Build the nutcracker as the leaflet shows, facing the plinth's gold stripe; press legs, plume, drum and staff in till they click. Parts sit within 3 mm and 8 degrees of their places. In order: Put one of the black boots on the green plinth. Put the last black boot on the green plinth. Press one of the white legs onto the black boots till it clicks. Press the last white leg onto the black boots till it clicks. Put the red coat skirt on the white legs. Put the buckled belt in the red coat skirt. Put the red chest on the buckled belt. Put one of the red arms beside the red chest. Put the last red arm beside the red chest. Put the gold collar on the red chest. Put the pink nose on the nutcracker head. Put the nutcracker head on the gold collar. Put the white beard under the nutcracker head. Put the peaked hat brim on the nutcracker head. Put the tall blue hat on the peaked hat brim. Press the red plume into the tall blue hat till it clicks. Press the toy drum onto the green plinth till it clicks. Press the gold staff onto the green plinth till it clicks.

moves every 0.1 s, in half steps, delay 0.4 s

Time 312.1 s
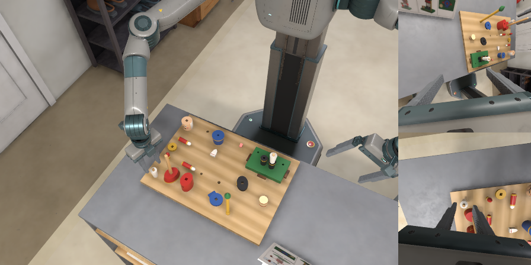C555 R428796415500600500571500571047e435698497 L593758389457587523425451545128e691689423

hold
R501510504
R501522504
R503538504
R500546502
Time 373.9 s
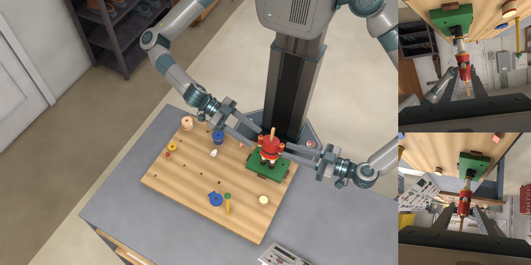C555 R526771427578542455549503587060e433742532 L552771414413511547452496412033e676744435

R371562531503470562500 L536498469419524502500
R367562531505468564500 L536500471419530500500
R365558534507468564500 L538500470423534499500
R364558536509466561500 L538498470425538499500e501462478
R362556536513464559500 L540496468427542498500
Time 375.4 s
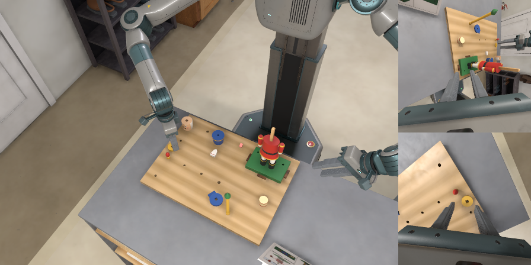C555 R447804447502600498466503594060e421715528 L576770393444576532433436538033e682722424

R498522500
R498534502500502500500 L500498502498500500500
R499538504
R499534504
R500524502
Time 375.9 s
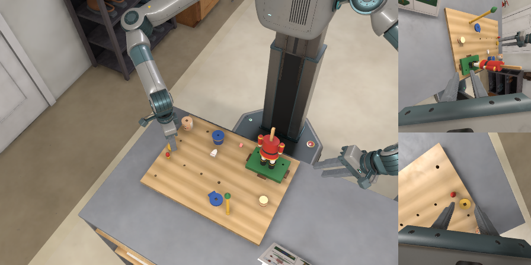C555 R446806447500600500465500594060e421715527 L577770393445577532434436540033e681722424

hold
hold
hold
R501498504498500500460
R499498504498500500460
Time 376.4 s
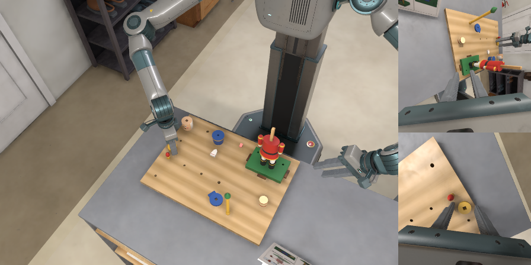C555 R445814447500600500465500594060e423718526 L577770393445577531434437540033e681722424

R498498502500500500460
R500498502500500500490
R500498500500500500490
R500498502500500500490
hold
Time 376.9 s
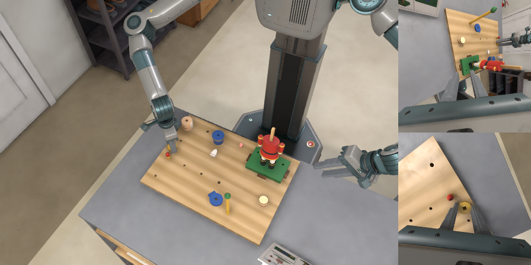C555 R445814448500600499465501594037e423719527 L577770393445577531434437540033e681722424

R500494502
R500486502
R506468499
R516450496
R538432486498498500500e497468480
R562420479498496498500
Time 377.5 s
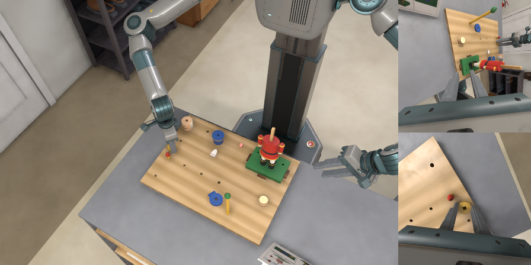C555 R445813447500600500465500594037e423719526 L577770393445577531434437540033e681722424

R585414470500494498500
R596410464500492498500
R601408461500492498500
R603408461498492498500
R602410463498492498500
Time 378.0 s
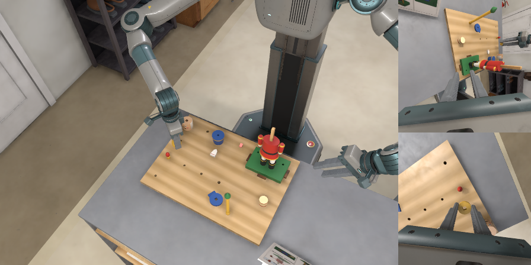C555 R453800444500600498464502593037e422713524 L577770393445577531434437540033e681722424

R600408467500492498500
R601406469500492500500
R600404467500492500500
R602404467500492500500
R602406467500492498500
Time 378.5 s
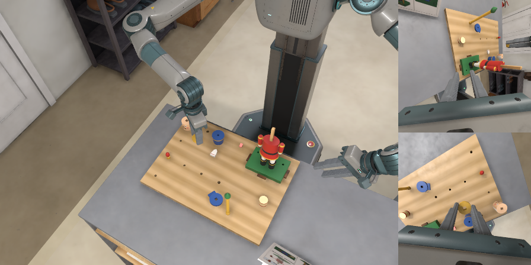C555 R476779435501600497458503591037e427706510 L577770393445577531434437540033e681722424

R602410467500492498500
R602414467500492500500
R611426470502492500500
R617442471502494502500
R620458475502494502500
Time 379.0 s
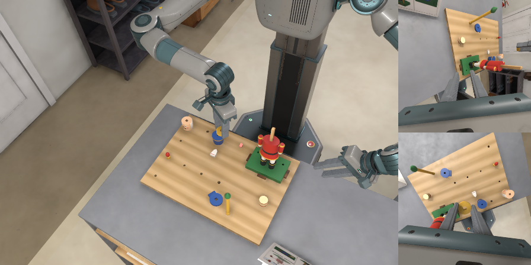C555 R500758427501600497453503588037e438695492 L577770393445577531434437540033e681722424

R614472477
R589482485500498500500
R557488492500498500500
R526492496
hold
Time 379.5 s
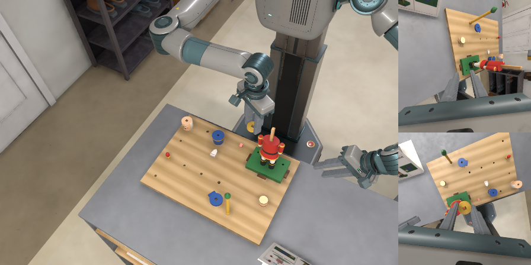C555 R526744419500600500448500585037e457686475 L577770393445577531434437540033e681722424

hold
hold
hold
hold
hold
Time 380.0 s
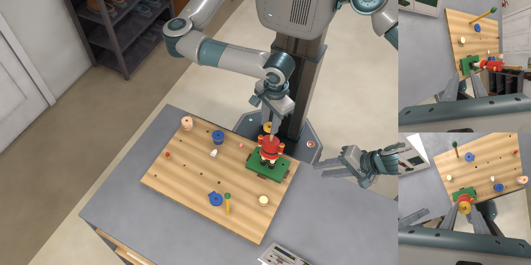C555 R537742417500600500447500585037e468684468 L577770393445577531434437540033e681722424

R499498504
R497498507
hold
hold
hold
R505500505
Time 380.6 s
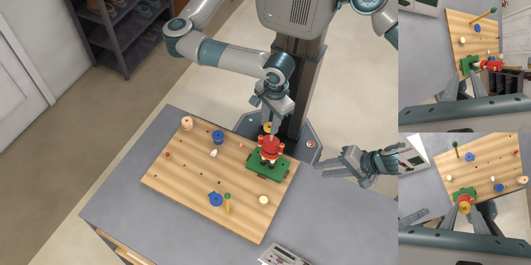C555 R537742417500600500447500585037e468684468 L577770393445577531434437540033e681722424

R509504509
R518508514500502502500
R521512517
R518514516
R512516510
R505516507
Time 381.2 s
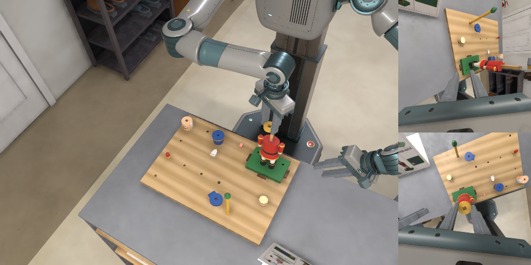C555 R537742418500600500447500585037e468684468 L577770393445577531434437540033e681722424

R501516504
R499512504
R498508502
hold
hold
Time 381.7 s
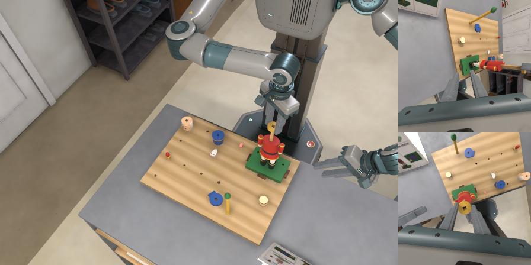C555 R541746420499600500448499585037e470686467 L577770393445577531434437540033e681722424

R501498504
hold
hold
R499506504
R499518504498502500500
R499536504
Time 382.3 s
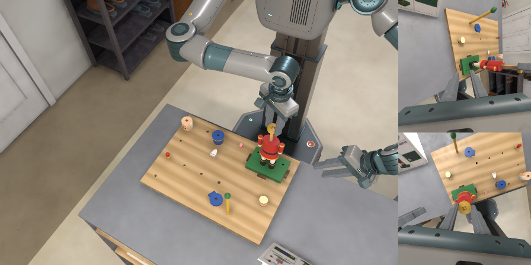C555 R541748420499600500448499585037e470687467 L577770393445577531434437540033e681722424

R499550504
R501558504
R498556502
R500544502
R498532502
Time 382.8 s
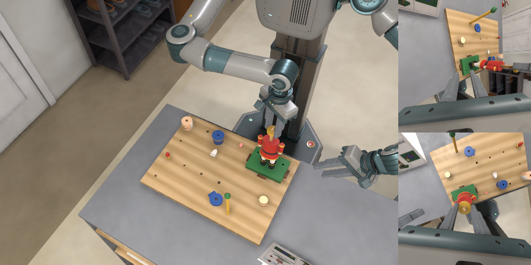C555 R541753420499600499449500586037e470689468 L577770393445577531434437540033e681722424

R501518504
R499510504 L499498504
hold
hold
R499502504500500500516 L498498502500500500533
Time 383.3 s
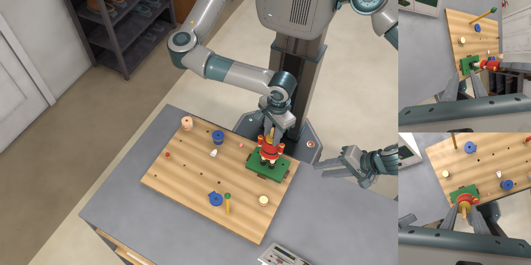C555 R541764420499600499448500586037e470696468 L577770393445577531434437540033e681722424

hold
R498500502
hold
R498496502 L498498502
R501490504 L494498503498502500500
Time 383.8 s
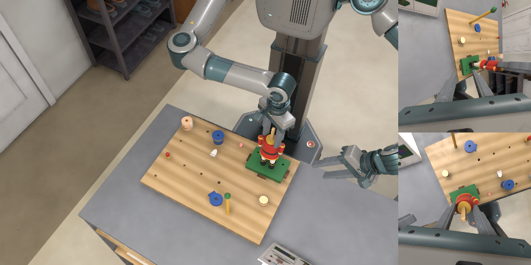C555 R541765420499600499448500586053e470697468 L577770393445577531434437540062e681722424

R496478501 L479498505494506501500
R492464497500498500500 L454498507486516502500
R473456492500496498500 L425498511478526503500
R449456485500492498500 L395498513468536505500
R424464491498490498500 L375498516462542505500
R407472512497488496500 L365498518460546506500
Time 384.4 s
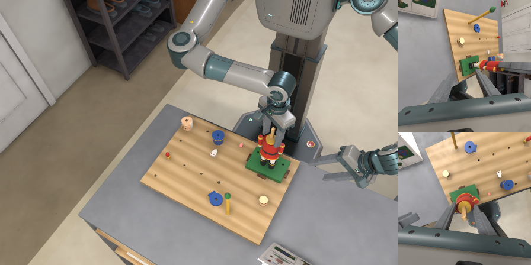C555 R541762420499600499448500586053e470696468 L575770393445578531435437543066e680723423

R399480543497488496500 L361498518462548503500
R397484572498488498500 L361498516462550503500
R400486591496490501500 L361500520462552503500
R402484601498492500500 L367502529460554504500
R402484605498492498500 L373506545458560504500e370494480
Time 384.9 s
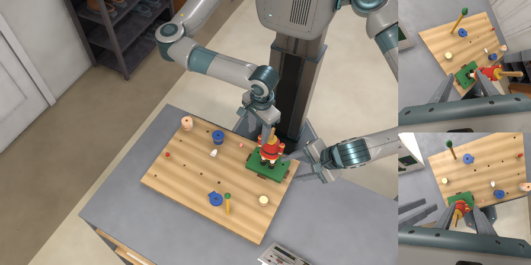C555 R526754419501600498442502582053e461691473 L549771395451583527456450575066e660730415

R402484605498492498500 L380512562456566504500
R400484605498490498500 L386516575456570504500
R400484603500490498500 L393520582456574502500
R400484603500492498500 L397522584456576502500
R400486603500492500500e436490641 L397520586458578500500
